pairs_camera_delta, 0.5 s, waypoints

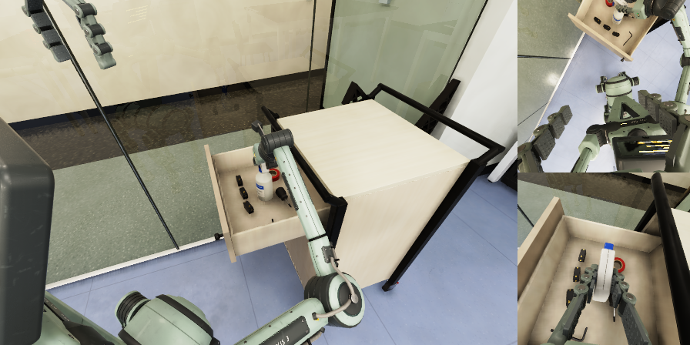R 11 -41 789, -13 13 98, 96 -23 16, 23. L -296 -186 400, 7 75 66, 88 27 -39, 116. Camera 1404, -6 -75 -66

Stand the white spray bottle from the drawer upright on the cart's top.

R: position x=-2 y=-19 z=-17 grip=-23 | L: position x=+4 y=+13 z=+19 rotation rx=-2.0 ry=-2.5 rz=-3.0 grip=-40
